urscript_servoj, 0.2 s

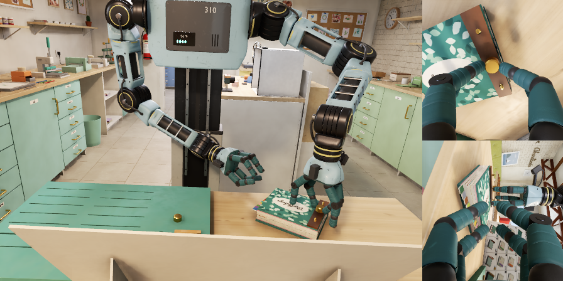R joints -10 3 -62 76 -135 -22 130, 299 187 69, 68 73 -12, 7 10 99, 9, tips 18 -13 131, 19 13 131, -19 13 131, -19 -13 131. L joints 50 58 -76 91 -112 70 71, 454 316 62, 0 0 -100, 81 59 0, 16, tips 16 15 131, 19 -17 131, -19 -56 131, -19 56 131. Torso joints 834. Base. Camera 1062 40 441, -94 2 -33, 0 100 4
servoj([-0.1799, 0.0453, -1.0775, 1.3340, -2.3522, -0.3765, 2.2631]) # right
rq_move(234) # right
set_thumb([0.018, -0.013, 0.131]) # right
set_index([0.019, 0.013, 0.131]) # right
set_middle([-0.019, 0.013, 0.131]) # right
set_ring([-0.019, -0.013, 0.131]) # right
servoj([0.8694, 1.0037, -1.3299, 1.5826, -1.9558, 1.2197, 1.2358]) # left
rq_move(218) # left
set_thumb([0.016, 0.015, 0.131]) # left
set_index([0.019, -0.017, 0.131]) # left
set_middle([-0.019, -0.056, 0.131]) # left
set_ring([-0.019, 0.056, 0.131]) # left
set_torso([0.834])
set_base([0.000, 0.000, 0.0000])

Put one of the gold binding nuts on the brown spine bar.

rq_move(233) # right
set_index([0.019, 0.012, 0.131]) # right
set_middle([-0.019, 0.012, 0.131]) # right
servoj([0.8819, 1.0177, -1.3568, 1.6083, -1.9515, 1.2096, 0.8974]) # left
rq_move(252) # left
set_thumb([0.016, 0.012, 0.130]) # left
set_index([0.019, -0.012, 0.130]) # left
set_middle([-0.019, -0.056, 0.132]) # left
set_ring([-0.019, 0.055, 0.131]) # left
set_base([0.000, 0.000, 0.0001])
